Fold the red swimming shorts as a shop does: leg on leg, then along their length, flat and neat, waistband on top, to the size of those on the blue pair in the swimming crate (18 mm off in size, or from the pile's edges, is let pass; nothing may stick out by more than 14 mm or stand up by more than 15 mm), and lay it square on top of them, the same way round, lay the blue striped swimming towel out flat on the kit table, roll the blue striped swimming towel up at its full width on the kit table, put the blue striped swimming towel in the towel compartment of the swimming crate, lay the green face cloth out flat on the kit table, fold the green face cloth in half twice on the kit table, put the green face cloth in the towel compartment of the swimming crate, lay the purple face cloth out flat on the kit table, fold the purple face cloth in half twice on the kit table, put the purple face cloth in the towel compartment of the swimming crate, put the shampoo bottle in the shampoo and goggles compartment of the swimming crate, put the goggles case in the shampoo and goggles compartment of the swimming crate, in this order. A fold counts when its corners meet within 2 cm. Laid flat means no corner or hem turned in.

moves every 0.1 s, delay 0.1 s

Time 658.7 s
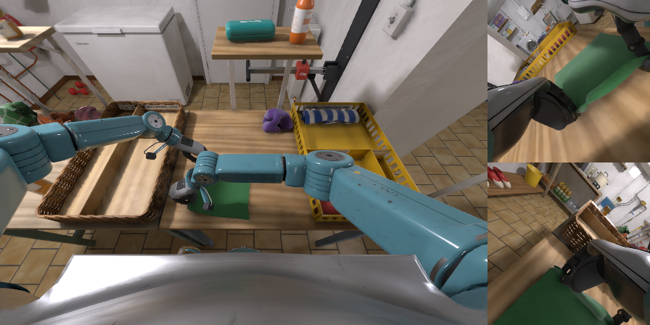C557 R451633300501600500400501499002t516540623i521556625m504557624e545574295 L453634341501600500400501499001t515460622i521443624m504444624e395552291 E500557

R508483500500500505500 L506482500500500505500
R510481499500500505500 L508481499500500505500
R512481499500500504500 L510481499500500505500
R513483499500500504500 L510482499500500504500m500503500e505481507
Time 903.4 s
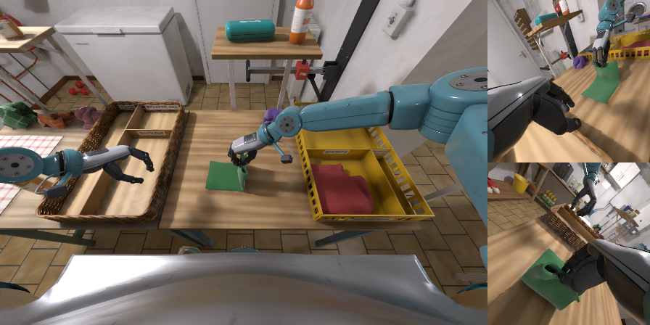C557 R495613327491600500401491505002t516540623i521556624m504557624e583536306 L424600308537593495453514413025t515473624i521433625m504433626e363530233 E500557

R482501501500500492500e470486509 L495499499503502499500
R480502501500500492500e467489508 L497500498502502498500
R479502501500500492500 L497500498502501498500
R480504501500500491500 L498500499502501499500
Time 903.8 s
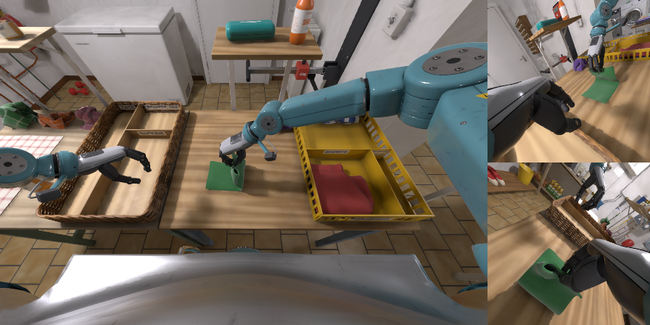C557 R489614328501600500400501505001t516540623i521556624m504557624e574532309 L423600308539592497452517414025t515473624i521433625m504433626e363530232 E500557

R481505501500500491500e471504503 L498500499502501499500
R482506501500499491500 L499500500502501499500
R483508500499499491500
R483509500500499490500
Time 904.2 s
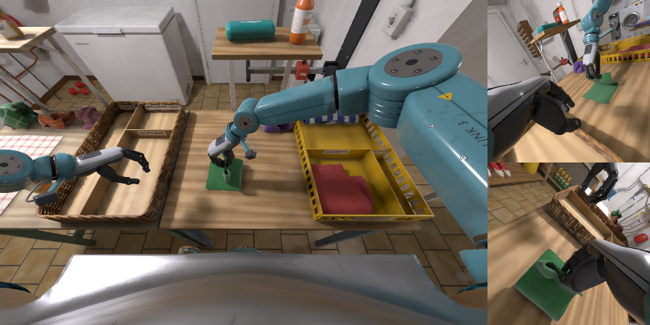C557 R481617328514599499401514504001t516540623i521556624m504557624e561533310 L422600308540592499451520415025t515473624i521433625m504433626e363530231 E500557

R484510500500500490500
R484511500500500491500e472515496
R485513501500500492500e476522494
R486514501500500493500i499493498e475522493
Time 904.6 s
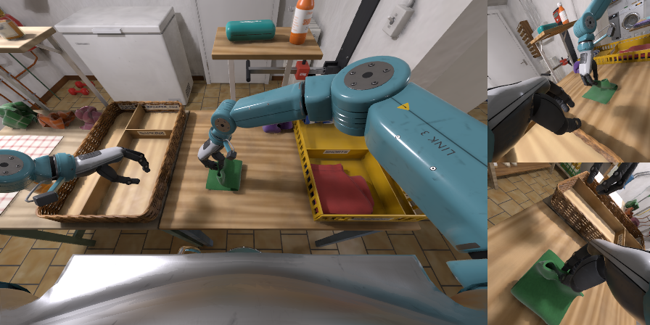C557 R475621328528596499404528503000t516541623i521556624m504556624e547536309 L423600308540592499451520415025t515473624i521433625m504433626e363530231 E500557

R487514501500500493500e474520491
R490512501500500492500e474517490
R493509501500500492500t501511496m500498499e477512490
R496504500i500493497
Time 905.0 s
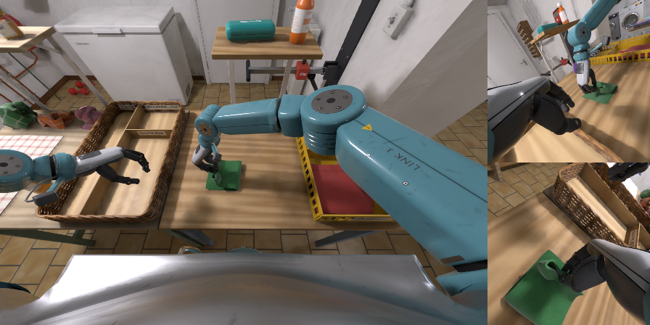C557 R471626328539592498408539503000t516540623i521555624m504556624e537545305 L423600308540592499451520415025t515473624i521433625m504433626e363530231 E500557

hold
R500500500501499500500
hold
hold
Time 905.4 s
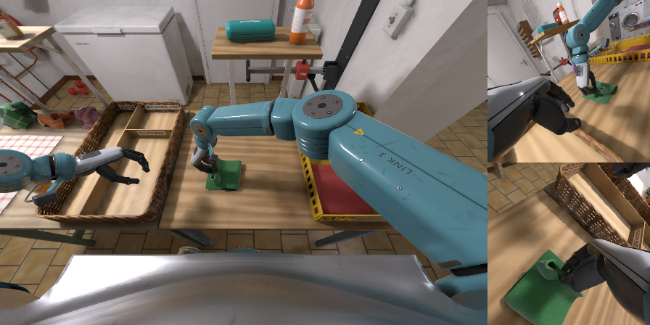C557 R470627328541591499409541503000t516541623i522555624m504556623e533547303 L423600308540592499451520415025t515473624i521433625m504433626e363530231 E500557

hold
hold
R497502500500499499500
R493504499500498498500
R492506499500498498500e485511491
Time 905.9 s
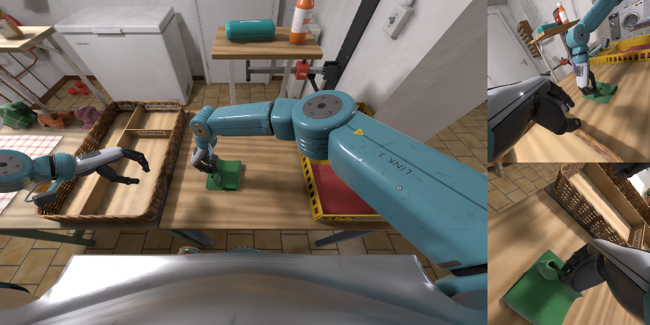C557 R469627328542591499409542502000t516541623i522555624m504556623e530548302 L423600308540592499451520415025t515473624i521433625m504433626e363530231 E500557

R493506499500498498500e486512491
R494507500500498498500e486511490
R493507500e486511490
R493506500501499499500e488514489
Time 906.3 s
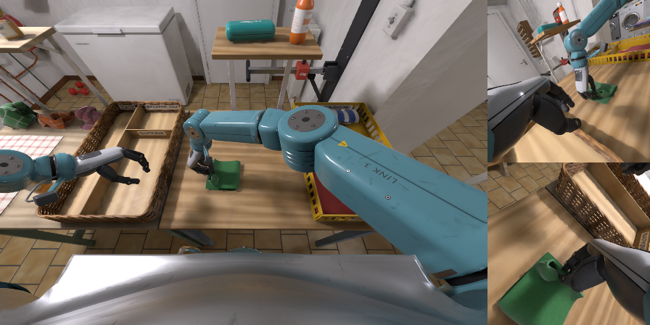C557 R467630328544590500410544499000t516541623i522555624m504556623e526552299 L423600308540592499451520415025t515473624i521433625m504433626e363530231 E500557

R496505500500499499500e491516489
R499504500500499499500e495511493
hold
R500500500
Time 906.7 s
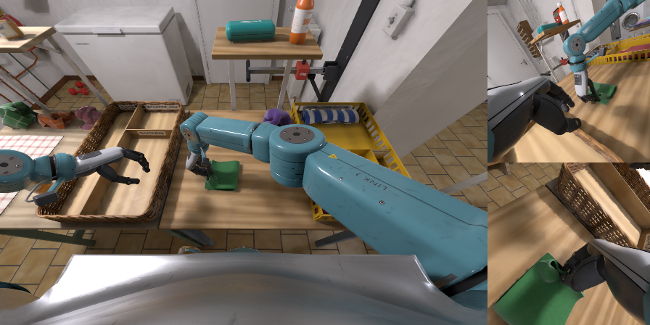C557 R465632328545589501411545498000t516541623i522555624m504556623e522557295 L423600308540592499451520415025t515473624i521433625m504433626e363530231 E500557

hold
hold
hold
R499501498500500503500
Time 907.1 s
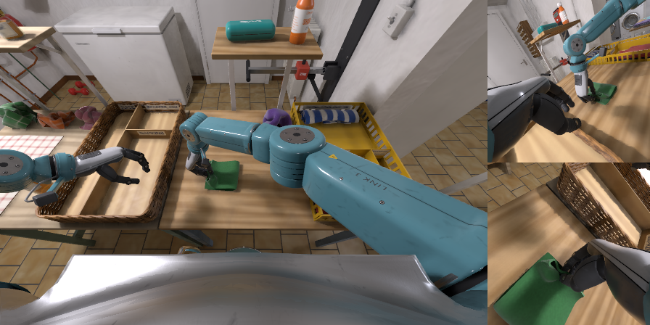C557 R465632328546589501411546498000t516541623i522555624m504556623e522557295 L423600308540592499451520415025t515473624i521433625m504433626e363530231 E500557

R497500497500500506500
R498500498499500507500e517508505
R499500499499500507500
hold
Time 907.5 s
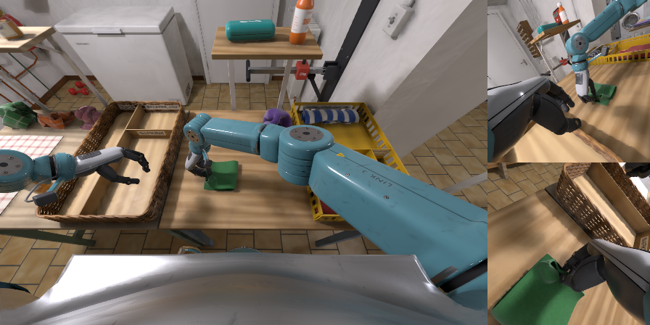C557 R464632327538592501408538498000t516541623i522555624m504556624e527559297 L423600308540592499451520415025t515473624i521433625m504433626e363530231 E500557

hold
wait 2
R499500500500500501500t501509497i499493498m500498500
R498499500500500502500t501508497i499494498
R497498500t500505499i499497499m501500500
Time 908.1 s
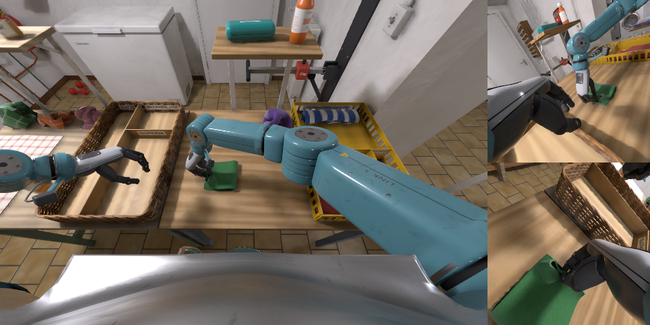C557 R464632327536593500407536498000t516541623i521555624m504556624e530560298 L423600308540592499451520415025t515473624i521433625m504433626e363530231 E500557

R497499501500500502500t500498500i500502500m500503500
R497499501t500490501i500508501m500508501
R498499500500500502500t500492501i500504501m500504501
R498498500500501502500t500489501i500508501m500507501
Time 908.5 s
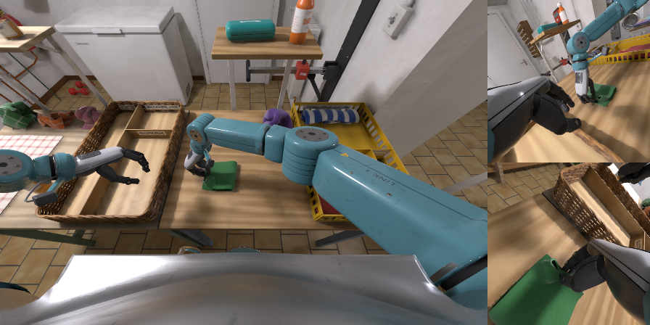C557 R462632327533594500406533498006t515538623i521558625m504559625e530560298 L423600308540592499451520415025t515473624i521433625m504433626e363530231 E500557

R498499500500501503500t500496501i500503500m500502500
R496499500500501503500t500493501i500507500m500506500
R496499500500501503500t500498500i500502500m500502500
R497499500500501503500t500494500i500506500m500506500
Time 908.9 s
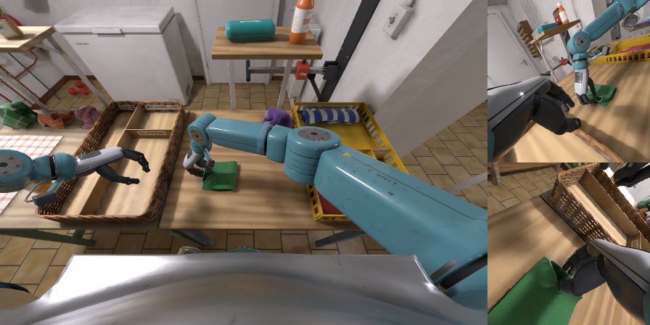C557 R461631327530595500405530499022t515528625i521565625m504565625e531560298 L423600308540592499451520415025t515473624i521433625m504433626e363530231 E500557

R498498500500501503500t500499500i500501500m500501500
R499494500500501504500t500496500i500504500m500504500
R501488500500501505500t500498500i500501500m500502500
R502482500500501506500t500497500i500502500m500503500
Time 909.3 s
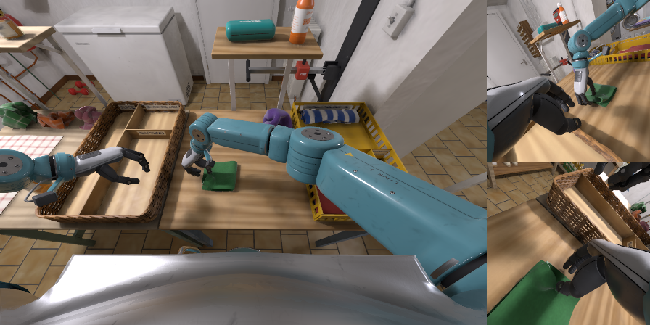C557 R460630327525597500403525500030t515525625i521569626m504569625e533561299 L423600308540592499451520415025t515473624i521433625m504433626e363530231 E500557

R502479500500501506500
R502480500500502506500i500501500
R503483499500502505500i500501500
R509487500500503506500
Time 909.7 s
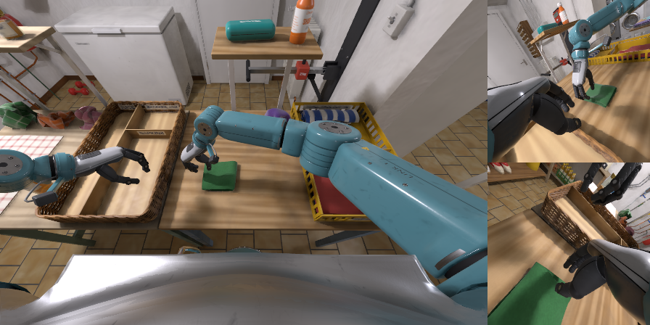C557 R460622327517599500401517502035t515522625i521571626m504572625e541560302 L423600308540592499451520415025t515473624i521433625m504433626e363530231 E500557

R517491500501503508500
R529494499501503509500
R538495499501504509500
R545496499500504508500
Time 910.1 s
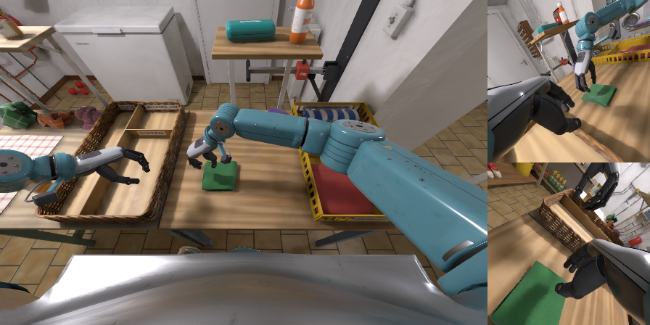C557 R467617327506600501400506507035t515522625i521572626m504572625e556561303 L423600308540592499451520415025t515473624i521433625m504433626e363530231 E500557

R547496499500504508500
R545497499500503508500
R541497500501503508500
R532498500501504508500e538501483
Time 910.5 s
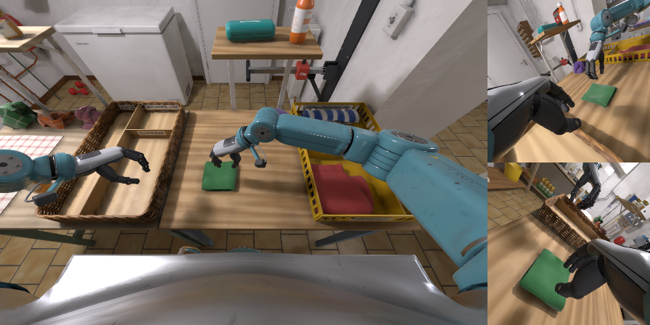C557 R488615326492600502401492513035t515522625i521572626m504572625e584565297 L423600308540592499451520415025t515473624i521433625m504433626e363530231 E500557

R522500500500504508500
R511500500
hold
R500500500
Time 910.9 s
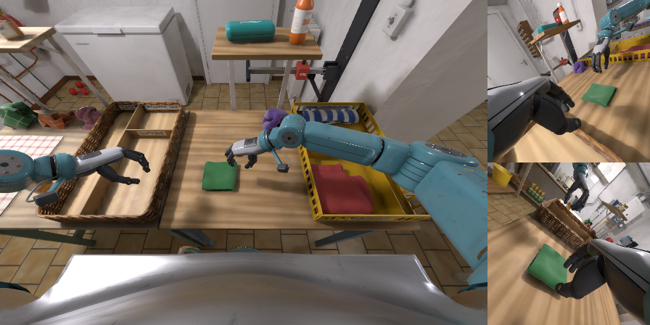C557 R495615327483599503403483517035t515522625i521572626m504572625e592566293 L423600308540592499451520415025t515473624i521433625m504433626e363530231 E500557

R500500500500500500500
hold
hold
R509500503 L517504510500504504500
R518500505 L534509519500507507500
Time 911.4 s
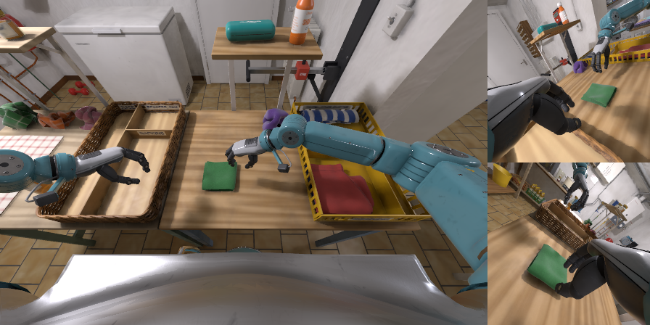C557 R496615327483599503403483517035t515522625i521572626m504572625e592566293 L423600308539592499450520416025t515473624i521433625m504433626e363530231 E500557

R522501507 L541511523500508508500
R522501506 L538510523500508508500
R521500505 L534510522501508509500e512520545
R520500505 L532511520501508509500
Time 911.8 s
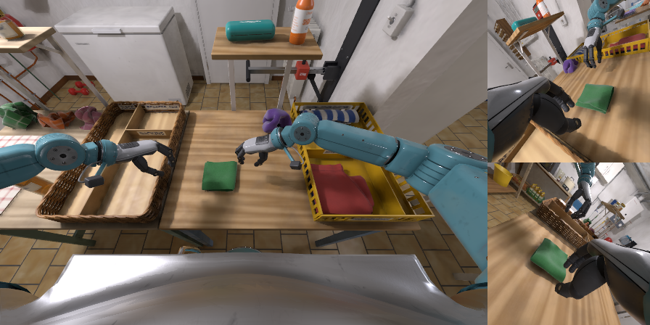C557 R505615329483599503403483517035t515522625i521572626m504572625e597564291 L439605317528596494438513423026t515473624i521433625m504433626e365539248 E500557

R517500506 L531512518501508509500
R514500504 L529513516501508508500
R510500503 L526513516501508508500
R507500502 L524513514501508508500
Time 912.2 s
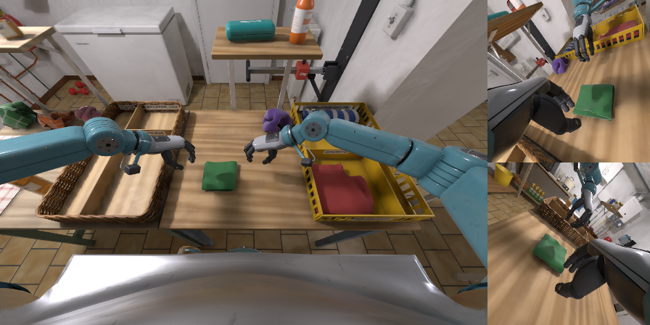C557 R512615331483599503403483517035t515522625i521572626m504572625e602563288 L451610325515599492428505431026t515473624i521433625m504433626e372546265 E500557

L521514512501508509500
L518514511501508509500
L516514510501508508500
L513514509501508508500
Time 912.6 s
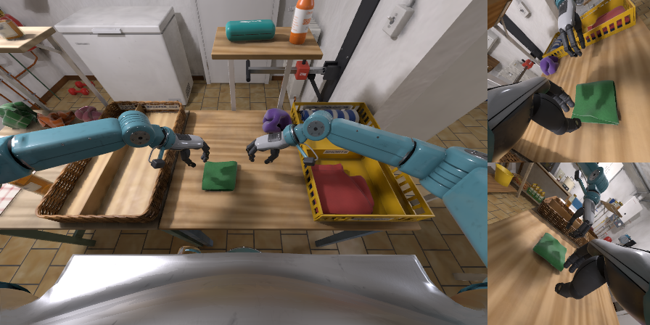C557 R513615332483599503403483517035t515522625i521572626m504572625e602563288 L459616330501600492420496440026t515473624i521433625m504433626e381551278 E500557

L510515507500508508500
L508516505500508508500e517502516
L505517504500505506500e514503512
L503518504500502504500e510505507
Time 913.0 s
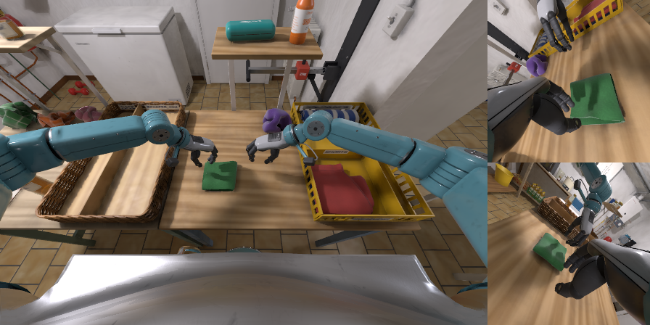C557 R513615332483599503403483517035t515522625i521572626m504572625e602563288 L463623333489599493415487450026t515473624i521433625m504433626e389553286 E500557

L502518503499500502500
L501515502
L500512502500500501500
L498509502500500501500
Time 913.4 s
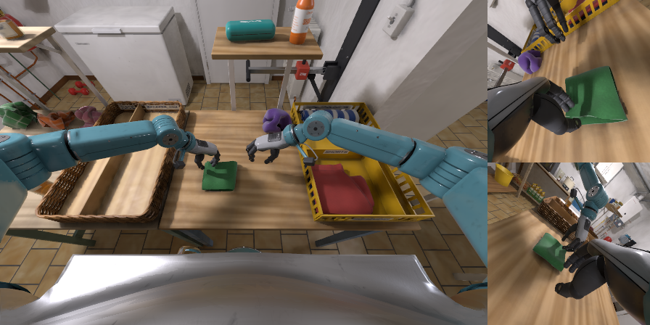C557 R513615332483599503403483517035t515522625i521572626m504572625e602563288 L463630334486599492415484450026t515473624i521433625m504433626e393556288 E500557

L498506502
L497505502
L496504502
L496503502
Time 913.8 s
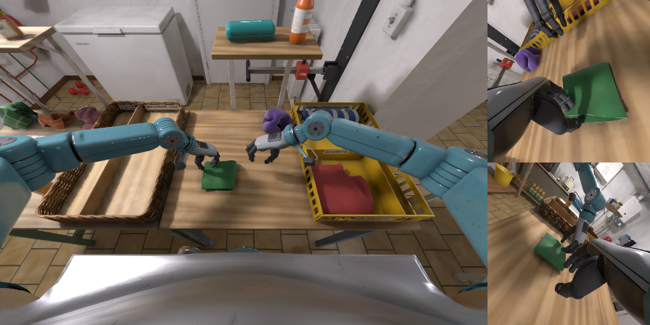C557 R513615332483599503403483517035t515522625i521572626m504572625e602563288 L463632335485599492415483450025t515473624i521433625m504433626e394557288 E500557

L496502501
L496502501
hold
hold
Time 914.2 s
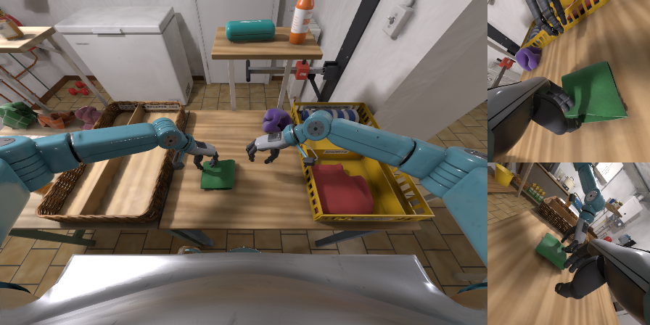C557 R513615332483599503403483517035t515522625i521572626m504572625e602563288 L461633336486599492415483450025t515473624i521433625m504433625e393557288 E500557

Lm499500499
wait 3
Lm500500501
hold
Lm501500501
hold
hold
L499494500
L498486500
L498482500
